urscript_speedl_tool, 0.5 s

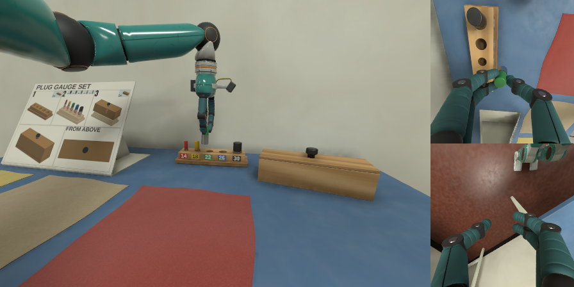R 372 60 -178, 0 100 1, -70 -1 72, 36, tips 0 -27 146, 12 26 147, -12 26 147. L -30 77 495, -3 100 0, -15 0 -99, 9, tips 0 13 145, 12 -13 146, -12 -12 146. Base. Head 46 14. Camera 1064, 0 25 97, 100 0 0

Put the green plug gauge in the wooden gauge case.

speedl(in_tool([0.000, 0.000, 0.000, 0.00, 0.00, 0.00]), a=5) # right
rq_move(181) # right
set_thumb([0.000, 0.000, 0.000]) # right
set_index([0.000, 0.000, 0.000]) # right
set_middle([0.000, 0.000, 0.000]) # right
speedl(in_tool([0.000, -0.084, 0.043, 0.00, 0.00, 0.00]), a=5) # left
rq_move(255) # left
set_thumb([0.000, 0.000, 0.000]) # left
set_index([0.000, 0.000, 0.000]) # left
set_middle([0.000, 0.000, 0.000]) # left
set_base([0.000, 0.000, 0.000])
set_head([0.00, 0.00])
